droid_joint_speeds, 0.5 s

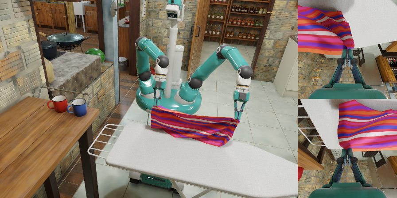R joints -36 33 80 -33 62 44, 552 9 1103, 40 0 -92, -3 100 -1, 2. L joints 19 15 78 -11 55 -20, 551 441 1106, 45 1 -89, 0 100 1, 2. Torso joints 529. Camera 1598 198 1737, -85 -19 -50, -24 97 5

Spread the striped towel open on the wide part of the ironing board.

[-0.20, -0.29, 0.35, -0.07, 0.02, 0.27, 1.00, 0.08, -0.30, 0.22, 0.05, 0.10, -0.10, 1.00, 0.000]
